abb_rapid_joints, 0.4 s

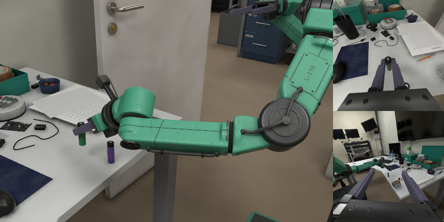R joints -16 16 20 134 -80 76 -44, 345 -75 346, 38 92 -7, 90 -38 -22, 80. L joints -2 42 15 75 -104 39 -45, 556 431 102, 82 -7 -57, -9 -100 -1, 17. Torso joints 742. Camera 0 953 550, 45 -76 -47, -85 -52 4
T_ROB_R: MoveAbsJ [-15.9,15.7,20.3,134.1,-80.1,76.3,-43.7], vmax, fine, tool0;
T_ROB_R: g_MoveTo 80.0;
T_ROB_L: MoveAbsJ [-2.1,41.6,14.8,74.5,-104.0,38.6,-44.7], vmax, fine, tool0;
T_ROB_L: g_MoveTo 16.8;
Set_torso [741.9];

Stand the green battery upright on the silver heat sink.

T_ROB_R: MoveAbsJ [-15.8,15.7,20.3,134.1,-80.1,76.3,-43.6], vmax, fine, tool0;
T_ROB_L: MoveAbsJ [-10.5,39.7,12.6,92.8,-115.6,38.2,-29.4], vmax, fine, tool0;
T_ROB_L: g_MoveTo 0.4;
